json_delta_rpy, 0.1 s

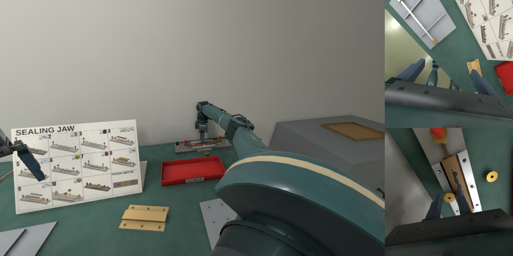R 468 -645 874, 0 0 -100, -65 76 0, 34. L 479 43 1088, 0 0 -100, 0 -100 0, 110. Base. Head -51 28. Camera 86 -71 1311, 55 -69 -47, -78 -63 0

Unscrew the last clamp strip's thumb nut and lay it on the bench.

{"right": {"grip": 0.17}}
